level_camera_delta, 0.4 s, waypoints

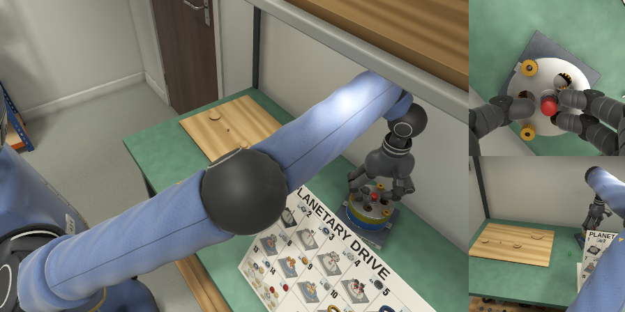R 358 745 579, 0 100 0, -99 0 12, 24, tips 0 -25 158, 15 22 160, -15 22 160. Base. Camera 844, -1 71 71, 100 2 0

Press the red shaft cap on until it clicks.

R485482502500500500499t500500500i500501500m500501500 B500500500
